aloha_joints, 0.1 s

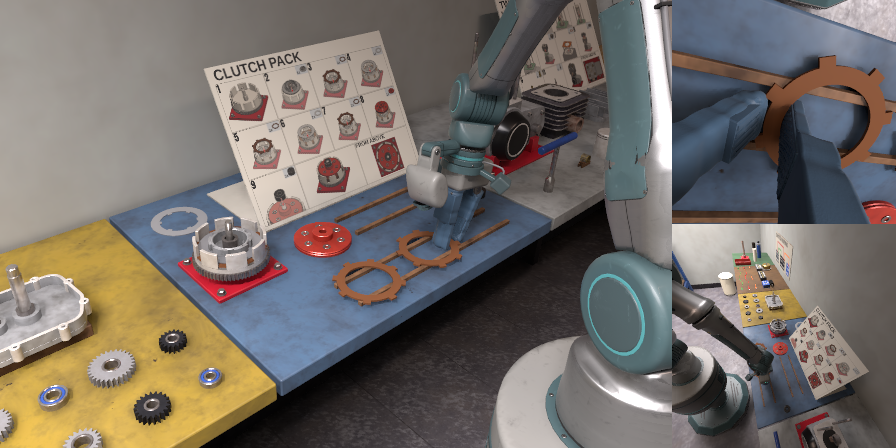R joints 31 23 123 15 39 -36, 413 -181 12, 2 18 -98, 11 98 18, 15. Torso joints 45. Base. Camera -58 589 584, 59 -62 -52, -72 -69 1
[0.537, 0.410, 2.145, 0.262, 0.676, -0.634, 0.17, 0.045, 0.000, 0.000, 0.000]

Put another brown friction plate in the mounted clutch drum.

[0.498, 0.349, 2.133, 0.232, 0.731, -0.543, 0.09, 0.045, 0.000, 0.000, 0.000]
